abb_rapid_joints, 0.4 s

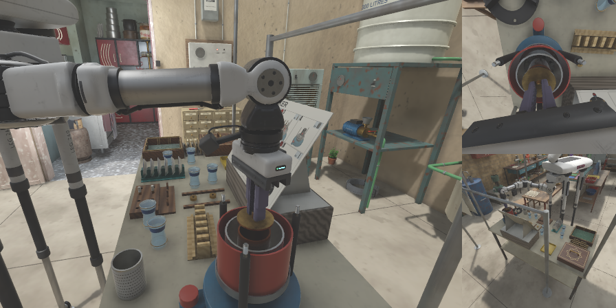R joints 52 100 -90 70 -81 93 -18, 840 -177 229, 0 0 -100, -60 80 0, 12. Torso joints 687. Base. Camera 854 -536 471, -16 92 -35, 98 18 2
MoveAbsJ [51.7,99.8,-90.4,69.9,-80.7,92.9,-18.5], vmax, fine, tool0;
g_MoveTo 12.4;
Set_torso [686.6];
Set_base [0.0,0.0,0.0];

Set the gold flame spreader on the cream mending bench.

MoveAbsJ [55.1,100.9,-89.3,73.6,-79.8,93.5,-18.8], vmax, fine, tool0;
g_MoveTo 0.0;
Set_base [-0.1,0.1,0.0];
